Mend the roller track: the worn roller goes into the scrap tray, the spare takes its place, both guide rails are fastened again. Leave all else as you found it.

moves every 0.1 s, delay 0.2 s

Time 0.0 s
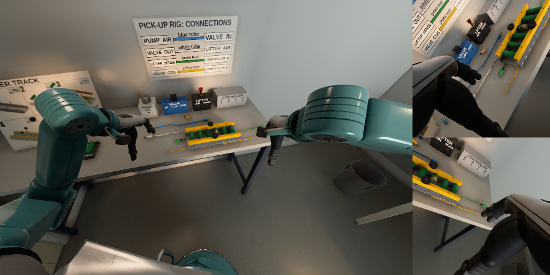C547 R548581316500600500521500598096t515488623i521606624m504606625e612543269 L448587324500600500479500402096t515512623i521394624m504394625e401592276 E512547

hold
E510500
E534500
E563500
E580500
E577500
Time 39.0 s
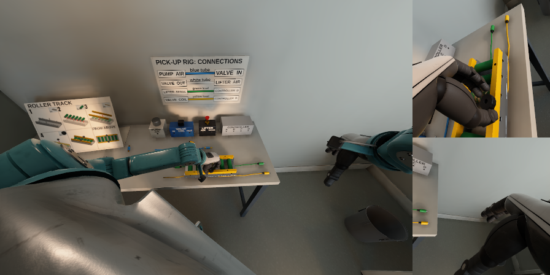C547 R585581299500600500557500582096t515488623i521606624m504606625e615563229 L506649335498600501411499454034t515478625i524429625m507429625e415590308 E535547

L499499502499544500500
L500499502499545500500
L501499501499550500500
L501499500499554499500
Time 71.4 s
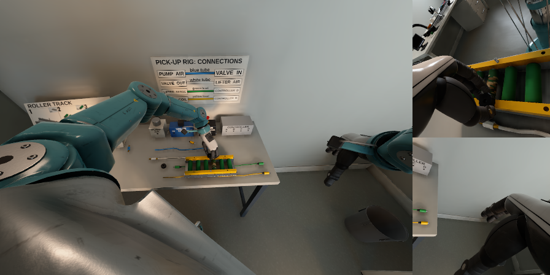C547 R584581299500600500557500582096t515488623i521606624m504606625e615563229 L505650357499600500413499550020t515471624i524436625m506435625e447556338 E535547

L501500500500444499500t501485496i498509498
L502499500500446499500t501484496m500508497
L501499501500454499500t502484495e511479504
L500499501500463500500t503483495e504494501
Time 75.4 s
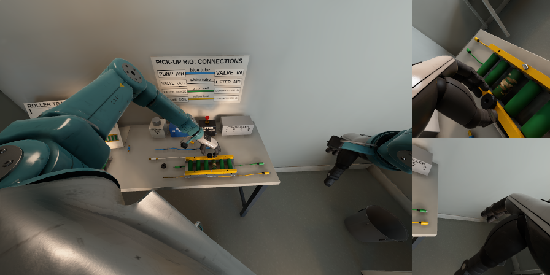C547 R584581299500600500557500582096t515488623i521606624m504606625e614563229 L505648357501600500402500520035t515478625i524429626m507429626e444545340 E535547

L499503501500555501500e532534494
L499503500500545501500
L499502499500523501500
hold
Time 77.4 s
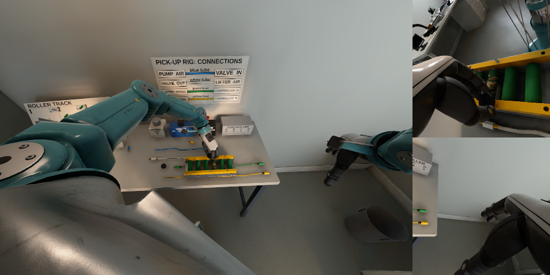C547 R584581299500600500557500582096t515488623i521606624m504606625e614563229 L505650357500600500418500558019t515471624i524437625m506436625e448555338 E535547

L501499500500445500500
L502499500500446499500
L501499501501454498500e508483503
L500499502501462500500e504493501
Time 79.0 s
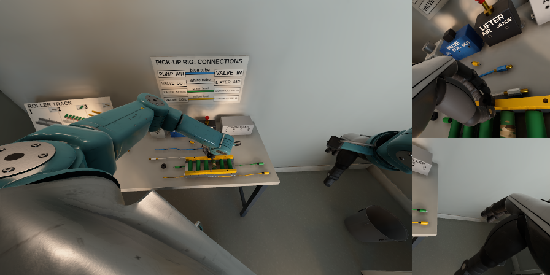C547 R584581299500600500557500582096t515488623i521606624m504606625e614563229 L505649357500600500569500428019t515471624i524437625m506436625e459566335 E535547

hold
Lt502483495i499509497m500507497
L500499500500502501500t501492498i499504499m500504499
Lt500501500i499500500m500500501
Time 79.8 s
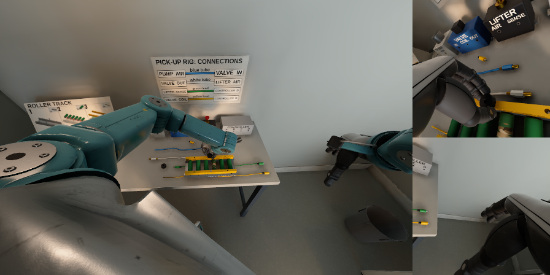C547 R584581299500600500557500582096t515488623i521606624m504606625e614563229 L505649357500600500565500424024t515474624i524435626m506434625e459566335 E535547

L499498500500554499500t500506500i500494500m500495500e464480507
L499500499500556499500
L500500499500556500500t500502500
L500500499500556500500t500499500
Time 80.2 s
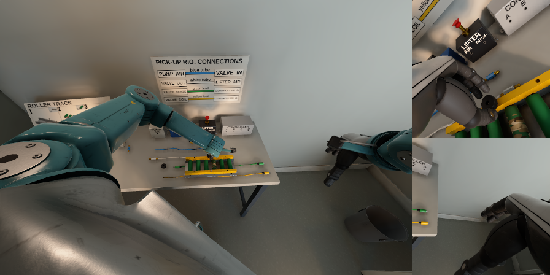C547 R584581299500600500557500582096t515488623i521606624m504606625e615563229 L505648357500600500502500400034t515479624i524430626m506430625e446558338 E535547

L500500500499556500500m501499500
L499501499499556500500e476486497
L500501500499557499500
L501500500500555499500
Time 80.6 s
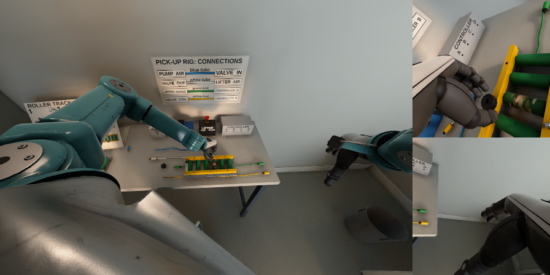C547 R584581299500600500557500582096t515488623i521606624m504606625e615563229 L505648357499600500428499431034t515478624i524429626m507429625e433552337 E535547

L502497502501546498500
L501497503500537499500e525485505
L499499501499532501500
L498501499499537502500e516508501
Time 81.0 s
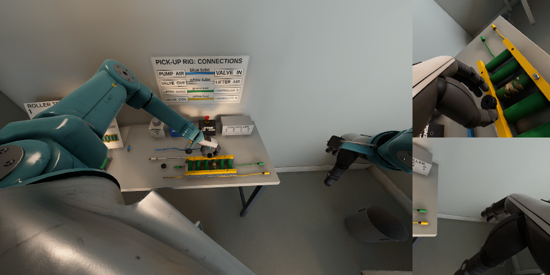C547 R584581299500600500557500582096t515488623i521606624m504606625e614563229 L506648357502600501400502494034t515478624i524429626m507428625e441543339 E535547

L501500500500547500500e516522500
L500502501500553501500e522532497
L499503500500555501500e534535495
L498503499499543501500
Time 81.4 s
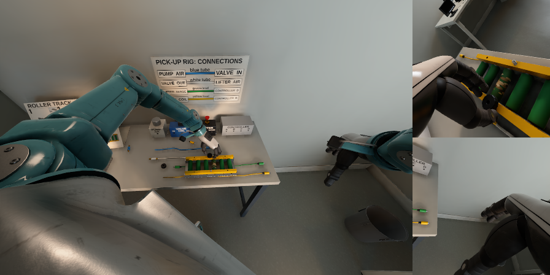C547 R584581299500600500557500582096t515488623i521606624m504606625e614563229 L505648357501600501418500557034t515478624i524429626m507428625e449551339 E535547

L500502499499521500500
hold
hold
Lt500497500i500504500m500503500
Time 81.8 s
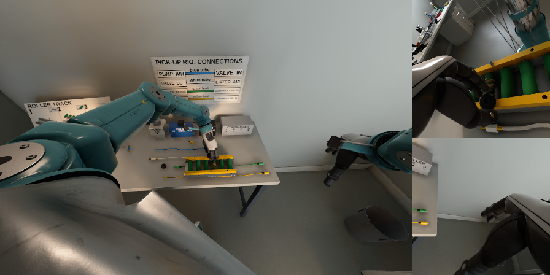C547 R584581299500600500557500582096t515488623i521606624m504606625e614563229 L505649357500600500445500584034t515478624i524429626m507428625e458558338 E535547

L501501500501499500500t500495500i500506500m500505500e496502500
L500502500501498500500t500495500i500506500m500505500e495503500
L499501500500498500500t500496500i500507500m500505500e495503500
L500500500500498500500t500496500i500502500m500505500
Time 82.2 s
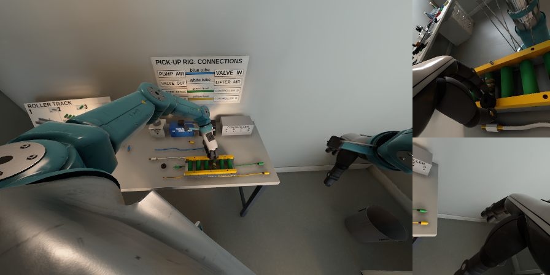C547 R584581299500600500557500582096t515488623i521606624m504606625e614563229 L505649357500600501444500583025t516474624i524434626m507433625e457559338 E535547

L500500500500498500500t500501500i500501499m500503500
L500500500500498500500t500493498i499505498m499503498
L500500500500495500500t501486496i499509497m499505497
L500500501500476500500i499508498
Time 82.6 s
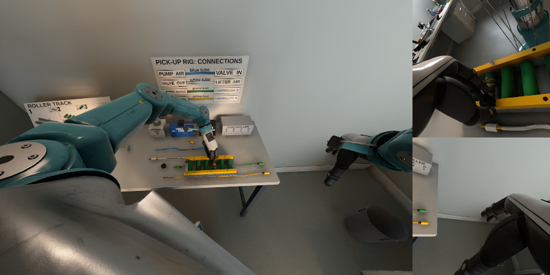C547 R584581299500600500557500582096t515488623i521606624m504606625e614563229 L505649357500600500442500581023t515473624i524436625m507435626e456559338 E535547

L500500501500456500500m500505498
L500499501500447500500t501487496i499508498m500506498
L500499501500444499500t502485496i498509498m500507498
L501499500500444499500t502484495i498510497m500508497
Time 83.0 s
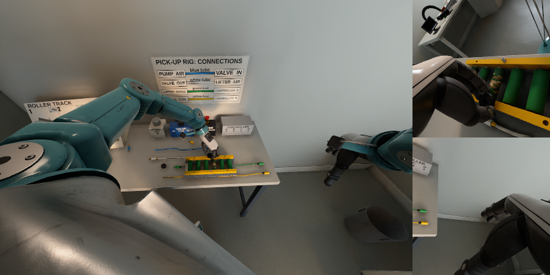C547 R584581299500600500557500582096t515488623i521606624m504606625e615563229 L505649357499600500408499540021t515471624i524436625m506435625e442554338 E535547

L502499500500446499500t502483495
L501499501500454499500e509480503
L500499501501462499500t503482495
L500499501501466501500e500503500
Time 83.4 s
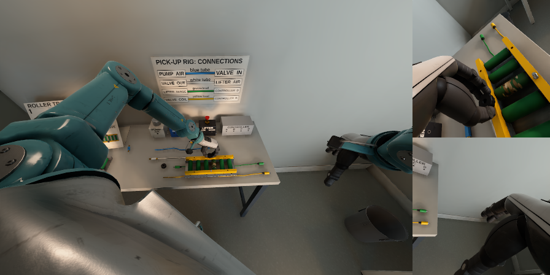C547 R584581299500600500557500582096t515488623i521606624m504606625e614563229 L505649357501600500406501465020t514472624i524438625m507436625e440544339 E535547

L500499501500462500500e495515498
L500500501500453500500e494528496
L500499501500447500500e501535495
L499499501500445501500
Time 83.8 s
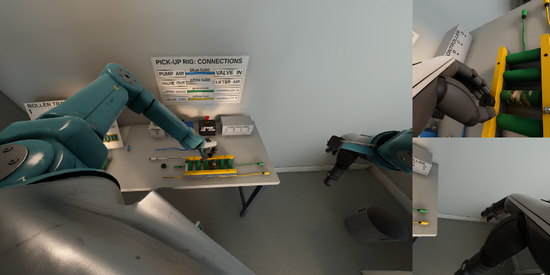C547 R585581299500600500557500582096t515488623i521606624m504606625e615563229 L505649357501600500452500412020t514472624i524438625m507436625e439550338 E535547

L499500501501445501500
L499500501501445501500e537519497
L499500501501445500500
L500500501501445500500
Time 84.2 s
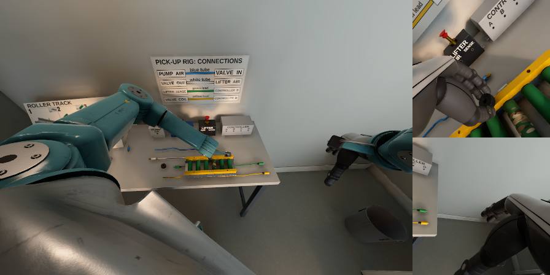C547 R584581299500600500557500582096t515488623i521606624m504606625e614563229 L505649357501600500532499405020t515472624i524438625m507436625e449561337 E535547

L500499500500459501500e527513494
L499497500500482501500
hold
L500498500t504482494
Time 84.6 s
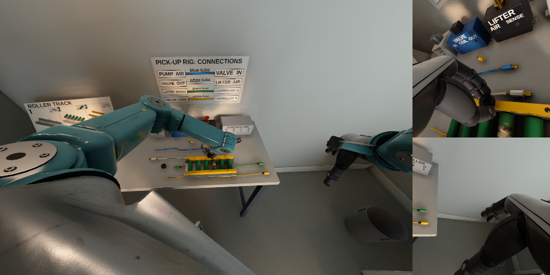C547 R584581299500600500557500582096t515488623i521606624m504606625e614563229 L505649357500600500572500430020t515472624i524438625m507436625e459566335 E535547

hold
hold
L500499501500500500500
L500495501
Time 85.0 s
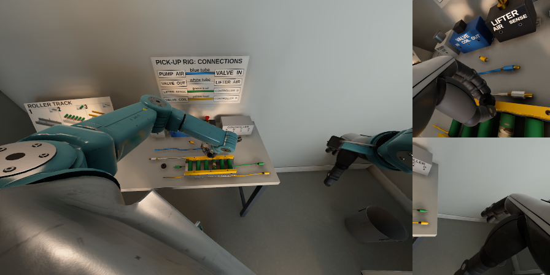C547 R584581299500600500557500582096t515488623i521606624m504606625e614563229 L505648357500600500571500430020t516471624i524437625m507436625e459566335 E535547

L501490500500501500500
L507484501500505500500
L517482503500510500500t501483495
L532487507500520500500
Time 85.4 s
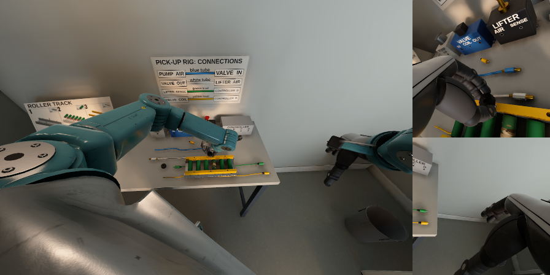C547 R584581299500600500557500582096t515488623i521606624m504606625e614563229 L506644357500600500569500428020t517471624i524437625m507436625e459564336 E535547

L546494509500530500500e523490500
L555498511500538500500e525491498
L558499512500543500500e522493497
L559500512500546500500e520495496
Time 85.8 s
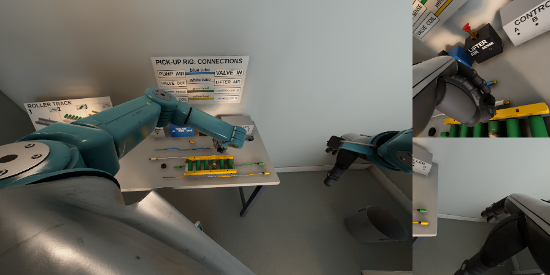C547 R584581299500600500557500582096t515488623i521606624m504606625e614563229 L524641361500600500535500406020t516471624i524437625m507436625e467560336 E535547

L559502512500547499500e519497495
L553512511500544499500e521505492
L544523509500538499500e521514487
L527532506500530499500e518521486
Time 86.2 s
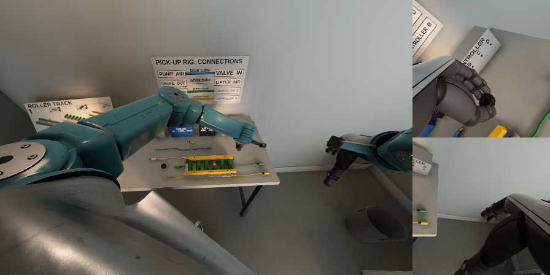C547 R584581299500600500557500582096t515488623i521606624m504606625e614563229 L549643366499600500469499405020t516471624i524437625m507436625e477560333 E535547

L512536503501521499500e513523485
L503534501501511499500
L500528500
L500521500
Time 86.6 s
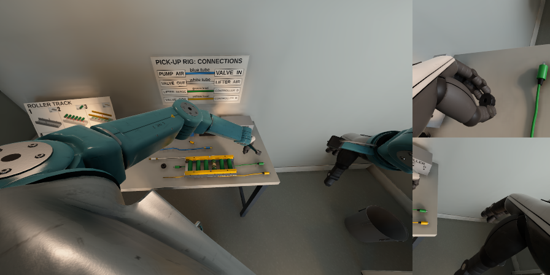C547 R584581299500600500557500582096t515488623i521606624m504606625e614563229 L556656368499600500440500420020t516471624i524437625m507436625e484569326 E535547

L500515500500500499500
hold
L500502500
hold
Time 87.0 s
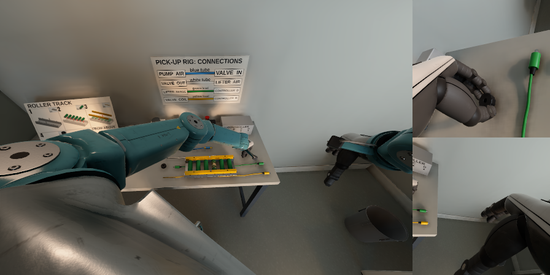C547 R584581299500600500557500582096t515488623i521606624m504606625e614563229 L556663368500600500439500421020t516471624i524437625m507436625e487574322 E535547

hold
Lt501491498i499505499m500504499
Lt500499500i500501500m500501500
Lt500501500i500499500m500499500
Lt500501500i500498500m500498500
Lt500501500i500498500m500498500
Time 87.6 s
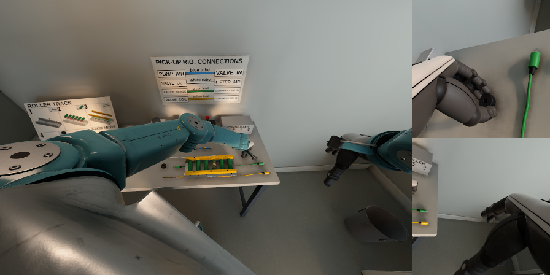C547 R584581299500600500557500582096t515488623i521606624m504606625e614563229 L556663368500600500439500420023t516473624i524436626m507435625e487574322 E535547

Lt500502500i500497500m500497500
Lt500506500i500492500m500494500
Li500493500
hold
